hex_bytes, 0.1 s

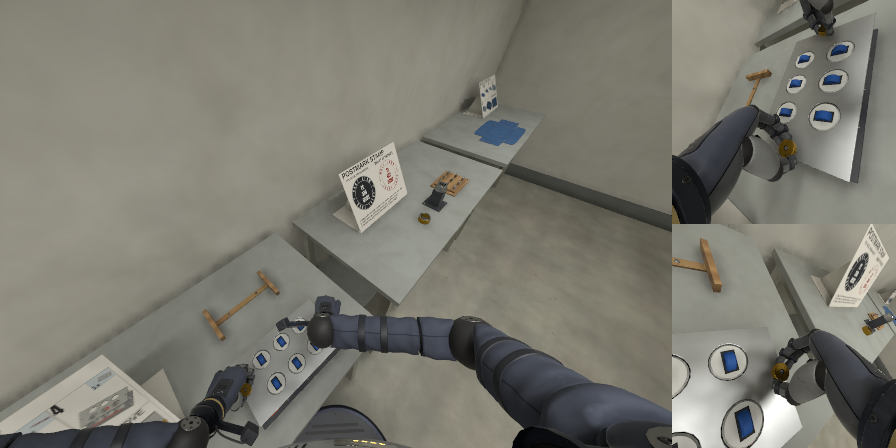R -43 736 292, -1 100 0, 4 0 100, 21, tips 14 29 124, 24 65 125, 6 64 125, -10 40 61, -21 39 55. L -241 736 103, -1 100 0, -4 0 -100, 21, tips 16 -28 124, 24 -65 124, 5 -64 124, -9 -40 61, -21 -39 55. Base. Camera 799, 0 71 70, 100 0 0

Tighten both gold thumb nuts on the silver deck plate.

7F97FD7FB8017F9A74EF57F77A682780482E8128028378198008008008008008008078068017FB7F6A6CF047EC85E8338057D78128017D88188008008007FD7FF7F4800800800
